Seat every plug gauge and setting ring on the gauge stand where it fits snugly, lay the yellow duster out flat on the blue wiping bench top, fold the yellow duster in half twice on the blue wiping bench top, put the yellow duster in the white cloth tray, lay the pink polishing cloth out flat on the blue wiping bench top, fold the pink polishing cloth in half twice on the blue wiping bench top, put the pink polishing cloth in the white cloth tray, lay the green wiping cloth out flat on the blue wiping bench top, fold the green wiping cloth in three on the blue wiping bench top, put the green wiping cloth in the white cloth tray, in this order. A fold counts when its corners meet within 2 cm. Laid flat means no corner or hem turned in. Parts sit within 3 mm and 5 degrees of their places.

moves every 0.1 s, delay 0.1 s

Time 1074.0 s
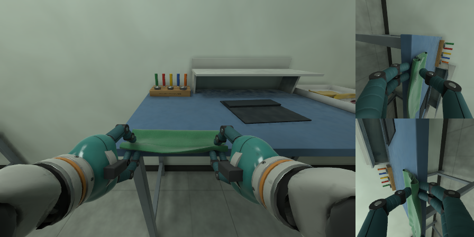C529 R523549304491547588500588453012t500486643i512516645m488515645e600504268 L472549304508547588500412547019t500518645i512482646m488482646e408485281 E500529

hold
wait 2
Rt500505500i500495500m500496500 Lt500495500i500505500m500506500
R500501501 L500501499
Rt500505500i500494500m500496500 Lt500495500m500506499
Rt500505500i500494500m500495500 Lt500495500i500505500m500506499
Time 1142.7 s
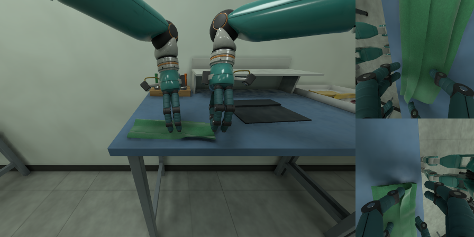C529 R525541318495593463495463407040t500471645i512528647m488528646e579481285 L498546327512594469505530595059t500539645i512462646m488463647e445469289 E500529

R499499496
R499499497
R499498497 Lt500503501
R499498497
R499499498
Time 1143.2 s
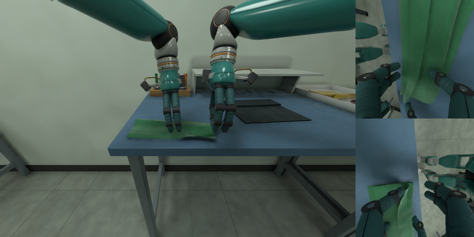C529 R525540316495593463495462407040t500471645i512528647m488528646e581481285 L498546327512594469505530595059t500539645i512462646m488463647e445469289 E500529

hold
hold
R500501499
R500502498
R500502497
R500502497
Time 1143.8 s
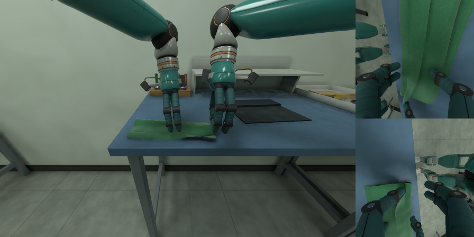C529 R524540315495593463495462407040t500471645i512528647m488528646e581481285 L498546327512595470505530595059t500539646i512462646m488463647e445469289 E500529

R499502497
R498503497
R498503497
R498502497 Lt500504500
R498502498
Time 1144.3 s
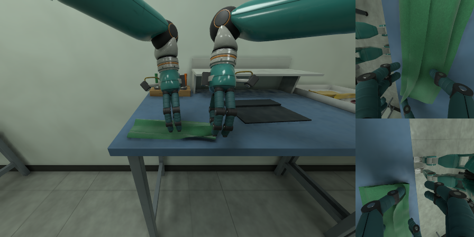C529 R524541313495593463495462407040t500471645i512528647m488528646e582482285 L498546327512595470505530595059t500539646i512462646m488463647e445469289 E500529

R498502498
hold
Lt500503500
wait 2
R498500500
R496500500
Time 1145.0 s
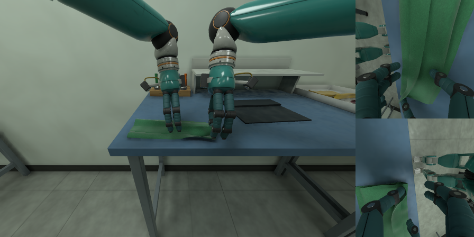C529 R523542312495593463495462407040t500471645i512528647m488528646e582482284 L498546327512594469505530595059t500539645i512462646m488463647e445469289 E500529

R495500500
R496501501
R495501501
R495501501
R495500501
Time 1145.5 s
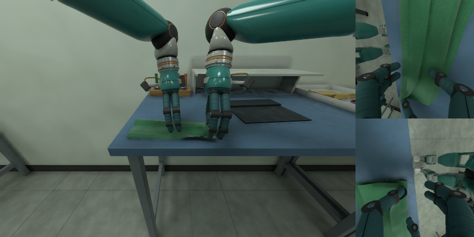C529 R521542312495593463495462408040t500471645i512528647m488528646e580483285 L498546327512594469505530595059t500539645i512462646m488463647e446469289 E500529

R495500501 Lt500503501
R495500501
R495500501
R496500501
R496499500
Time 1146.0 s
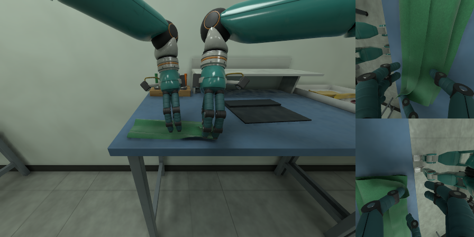C529 R518542313495593463495462407040t500471645i512528647m488528646e578483286 L498546327512594470505530595059t500539646i512462646m488463647e445469289 E500529

hold
R499500500
hold
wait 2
R502500500500500501500
R505500500500500503500
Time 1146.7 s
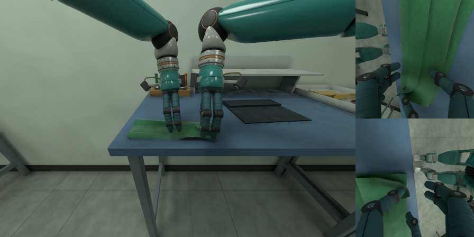C529 R517542313494593463495462407040t500471645i512528647m488528646e577483286 L498546327512594470505530595059t500539646i512462646m488463647e445469289 E500529

R507501500500499505500
R507501499500499505500 Lt500503500
R507500499500499505500
R507500499500499505500
R506500499500499505500e512499496
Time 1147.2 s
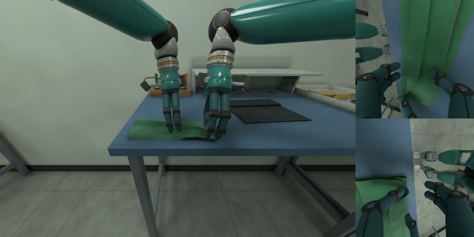C529 R521542312487592463500462407040t500471645i512528647m488528646e584484283 L498546327512594470505530595059t500539645i512462646m488463647e445469289 E500529

R506500499500499506500
R507500499500499506500
R508501498499499507500
R507502498499499508500
R506504496499498509500
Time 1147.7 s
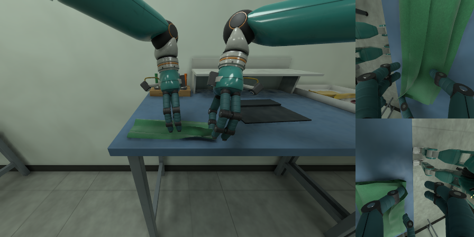C529 R524542311477590462506462408040t500471645i512528647m488528646e591486280 L498546327512594469505530595059t500539645i512462646m488463647e445469289 E500529

R503505496499498508500
R502506496499499507500
R501505498500500505500
R501505498500500503500
hold
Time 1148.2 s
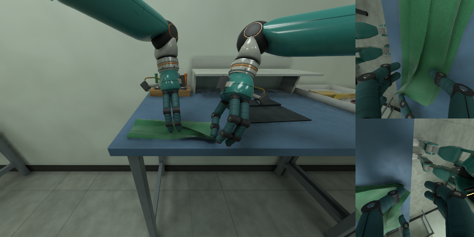C529 R525544309467586461512463408040t500471645i512528647m488528646e595489278 L498546327512594469505530595059t500539645i512462646m488463647e446469289 E500529

R500501499499500501500
hold
R500501501500500500500
hold
hold
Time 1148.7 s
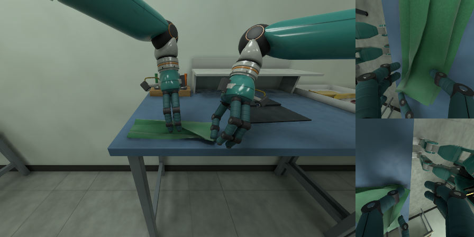C529 R525545309466585460513462408040t500471645i512528647m488528646e595490277 L498546327512594469505530595059t500539645i512462646m488463647e445469289 E500529

R500500500
Lt500502501
L499501499
L498498499e500495500
L495495499
L491492499499500501500
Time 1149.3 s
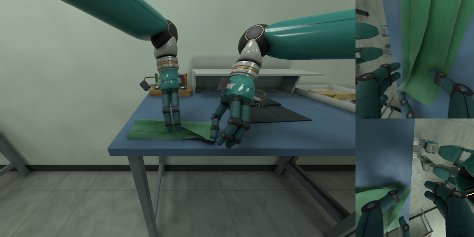C529 R525545309466585460513463408040t500471645i512528647m488528646e595490277 L497545327512594469505530595061t500540646i512462646m488463647e445468289 E500529

L488493499t500499500
L487496500500501502500
L487499500t500498499
L487499499500501502500
L487500499
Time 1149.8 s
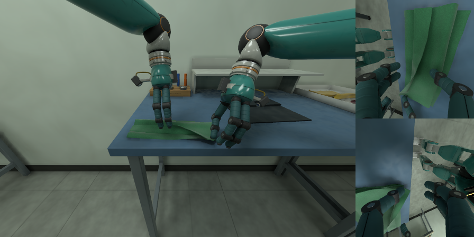C529 R525545309466585460513463408040t500471645i512528647m488528646e595490277 L491543326509595469505531595060t500539646i512462646m488463647e441465289 E500529

L486500499500501502500
L486500499
L487500498500500502500
L487501498500500502500e494495499
L488502497500501502500
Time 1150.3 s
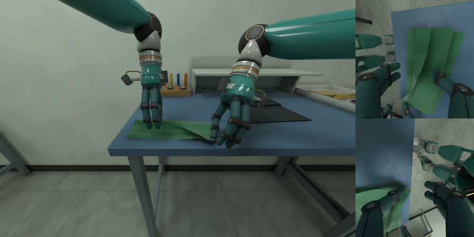C529 R525545309466585460513463408040t500471645i512528647m488528646e595490277 L483543326506595469505531595059t500539645i512462646m488463647e435463289 E500529

L490502496
L492504494500500501500
L495503495500500501500
L498501497
hold
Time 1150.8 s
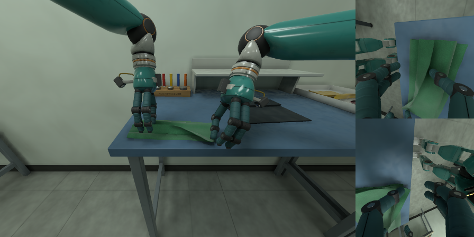C529 R525545309466585460513463408040t500471645i512528647m488528646e595490277 L479544323504595469505531595059t500539645i512462646m488463647e431462289 E500529

R500500500
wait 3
L502500500
L503500500
L505501500
L506501500
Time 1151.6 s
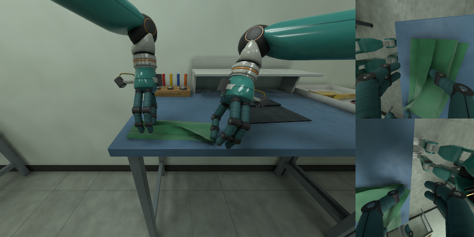C529 R525545309466585460513463408040t500471645i512528647m488528646e595490277 L480544323503595469505531595059t500539645i512462646m488463647e432462289 E500529

L506500500
L506499499
L507500499
L507501499
L506501498
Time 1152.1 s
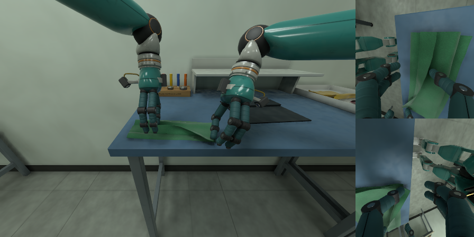C529 R525545309466585460513463408040t500471645i512528647m488528646e595490277 L483544323503595469505531595059t500539645i512462646m488463647e435463289 E500529

L506500497
L505500496
L504500496
L503500495
L503499494
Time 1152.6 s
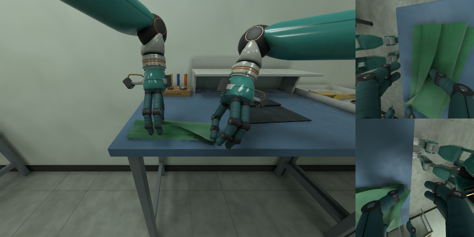C529 R525545309466585460513463408040t500471645i512528647m488528646e595490277 L486544321503595469505531595059t500539645i512462646m488463647e435462289 E500529

L502498494e499493500
L500497494
L499497494
L499497494
L500497495
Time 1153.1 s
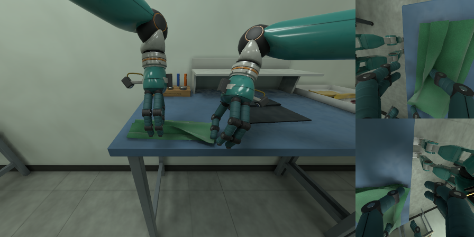C529 R525545309466585460513463408040t500471645i512528647m488528646e595490277 L486543318503595469505531595059t500539645i512462646m488463647e434459289 E500529

L500498496
hold
hold
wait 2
R499496502500500499500 L497499502
R499492504500500497500 L494498505
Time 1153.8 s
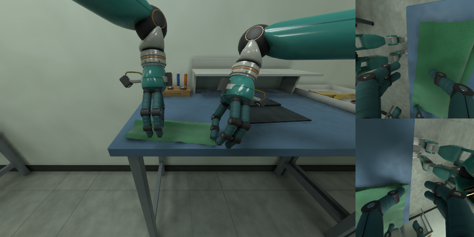C529 R525545309466585460513463408040t500471645i512528647m488528646e595490277 L486542316504595469505531595059t500539645i512462646m488463647e433458289 E500529

R497491508501501495500 L491497508
R496494512501502493500 L489498509
R495496514500502493500 L488499509
R495498514500502493500 L488500508
R495499514501502492500 L487500508
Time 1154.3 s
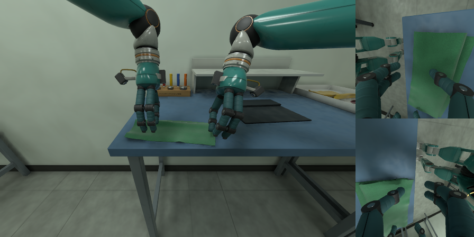C529 R523542315474589461507462408040t500471645i512528647m488528646e587486282 L481541321504595469505531595059t500539645i512462646m488463647e430459288 E500529

R495500514501502492500 L487500507
R493501514501501492500 L488501507
R492503514500501492500 L489502508
R493506514500501492500 L490504507e501502500
R494508512500501492500 L491506506
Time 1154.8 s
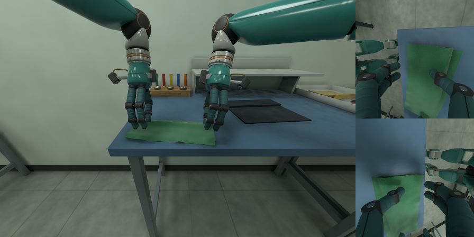C529 R520542322487592462498462408040t500471645i512528647m488528646e573483286 L475542325504595469505531595059t500539645i512462646m488463647e428461288 E500529

R496509508501501494500 L494508505
R499509504 L497510504
R501506502500500499500 L499506502
hold
hold
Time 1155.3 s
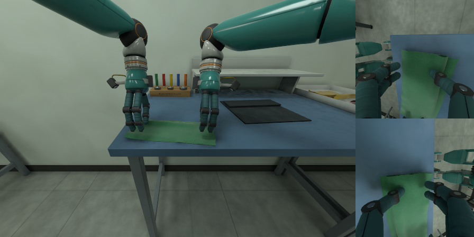C529 R519546325493593463495462408040t500471645i512528647m488528646e567484287 L472545327504595469505531595059t500539645i512462646m488463647e429463288 E500529

L500500500
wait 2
R500500502 L500500502
R500499503 L500499503
R499499504 L500499504
R499500503 L500499504
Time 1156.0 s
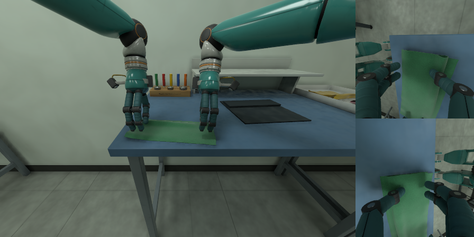C529 R519546326493593463495462407039t500471645i512528647m488528646e566483287 L472545328504595469505531595059t500539645i512462646m488463647e430464288 E500529

R500500503 L500500504
R501499504 L501500504
hold
hold
hold
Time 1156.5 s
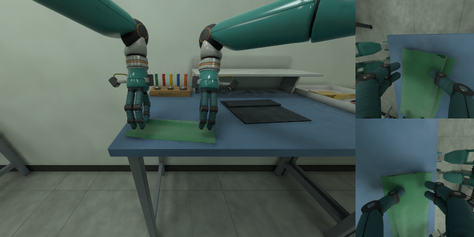C529 R519546328493593463495462408040t500471645i512528647m488528646e564483287 L473545329504595469505531595059t500539645i512462646m488463647e431465289 E500529

R498497500
R496494501
R493493504501500501500
R491494505
R489496506
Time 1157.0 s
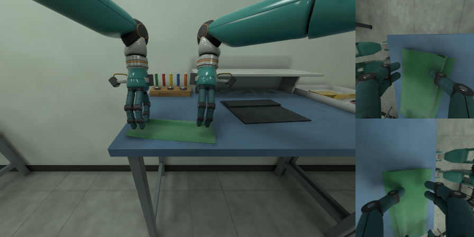C529 R517543329492593463495463407040t500471645i512528647m488528646e561482288 L472545329503595469505531595059t500539645i512462646m488463647e431465289 E500529

R488497506501501501500
R489498507
R490499508
R489500508501500501500
R489501507502500501500
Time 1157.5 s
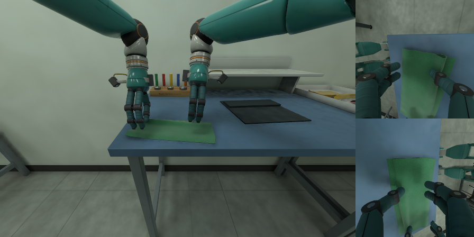C529 R511542332491593464495464407040t500471645i512528647m488528646e553480288 L472545329503595469505531595059t500539645i512462646m488463647e431465289 E500529

R489500507e479496499
R489500506
R490501505501501501500
R493500503e473497493
R497501501 L500500500
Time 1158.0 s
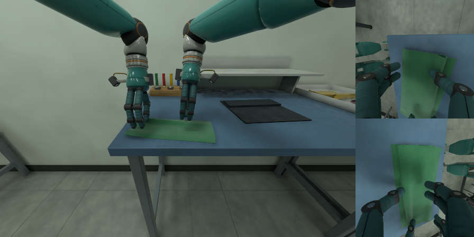C529 R506542336489593466495466406040t500471645i512528647m488528646e537478286 L472544329504595469505531595059t500539645i512462646m488463647e431464289 E500529

hold
hold
hold
hold
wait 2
R499501501502500500500t500491500i500508500m500509500e518502505
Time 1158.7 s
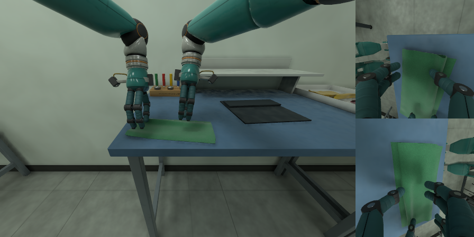C529 R505543336489594467495466406040t500471645i512528647m488528646e535478285 L472545329503595469505531595059t500539645i512462646m488463647e431465289 E500529

R497501500504500500500t500490500i500510500m500510500
R497501499506500500500m500509500
R495501498507500501500
R495502498506500501500
R497504498
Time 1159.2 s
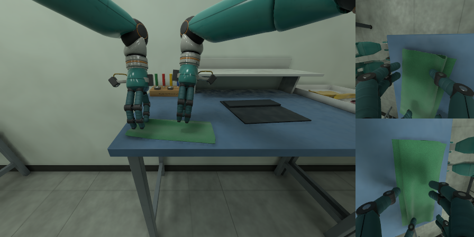C529 R504543336489596474495474404059t500462645i512537647m488537646e549480288 L472545329503595469505531595059t500539645i512462646m488463647e431465289 E500529

R499506499502500500500
R499506500
R500505500
R500505500
R500504500
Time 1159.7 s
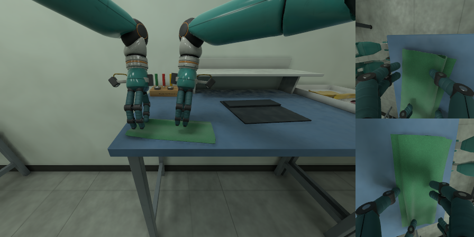C529 R503546335489597478495478403059t500461645i512538647m488538646e553482288 L472545329504595469505531595059t500539645i512462646m488463647e431465289 E500529

hold
hold
hold
R500500498
R500500497 L500501499
R500501498 L500501500
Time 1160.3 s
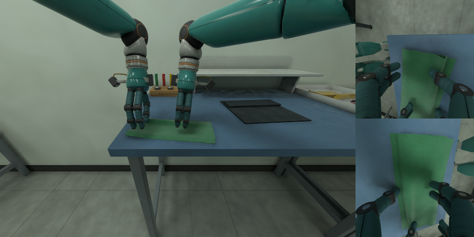C529 R503547335489597478495478403060t500461645i512538647m488538646e553482288 L472545329504595469505531595059t500539645i512462646m488463647e431465289 E500529

R500502499 L500501501
R500502499 L501501502
L501501503
L501500503
L501500503
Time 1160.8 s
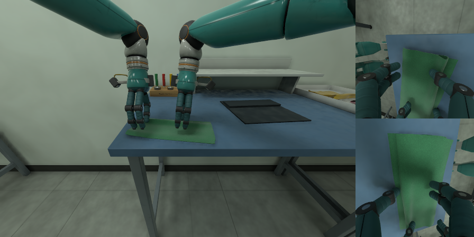C529 R503547334489597479495478403060t500461645i512538647m488538646e554482288 L473546330504595469505531595059t500539645i512462646m488463647e432466289 E500529

L500501503
L500501503501500500500
L501500504
L501499503501500500500t500501500
hold
